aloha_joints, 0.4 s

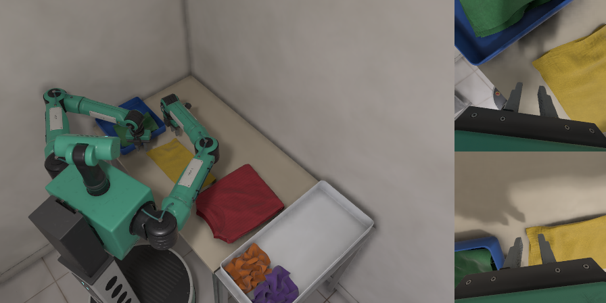R joints 87 -8 -94 58 -91 85 84, 634 159 71, 0 0 -100, -30 -95 0, 30. L joints 89 54 -96 128 -95 85 -77, 446 218 88, 0 0 -100, 50 -87 0, 30. Torso joints 599. Base. Camera -299 -758 1543, 52 33 -79, 54 -84 0
[1.557, 0.950, -1.679, 2.232, -1.653, 1.482, -1.337, 0.27, 1.512, -0.148, -1.645, 1.005, -1.591, 1.482, 1.459, 0.27, 0.599, 0.000, 0.000, 0.000]

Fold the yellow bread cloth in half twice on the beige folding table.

[1.555, 0.944, -1.689, 2.210, -1.658, 1.470, -1.642, 0.27, 1.508, -0.147, -1.648, 1.012, -1.594, 1.478, 1.464, 0.27, 0.601, 0.000, 0.000, 0.000]
